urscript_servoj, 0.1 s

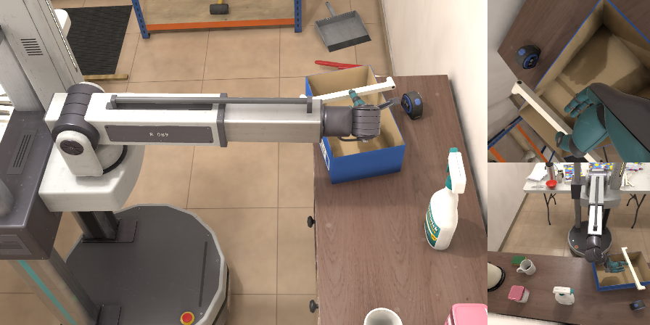R joints 2 89 204 47 -94 73, 726 167 136, -21 97 -12, 17 -8 -98, 38, tips 15 21 122, 21 74 123, 4 74 123, -13 75 119, -28 76 107. Torso joints 577. Camera 582 -917 1278, -10 61 -79, 99 5 -9
servoj([0.0335, 1.5543, 0.204, 0.8160, -1.6430, 1.2691])
rq_move(151)
set_thumb([0.015, 0.021, 0.122])
set_index([0.021, 0.074, 0.123])
set_middle([0.004, 0.074, 0.123])
set_ring([-0.013, 0.075, 0.119])
set_little([-0.028, 0.076, 0.107])
set_torso([0.577])

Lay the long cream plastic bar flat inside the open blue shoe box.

servoj([0.0493, 1.5182, 0.207, 0.8847, -1.6425, 1.2469])
rq_move(150)
set_ring([-0.013, 0.074, 0.119])
set_little([-0.028, 0.076, 0.108])
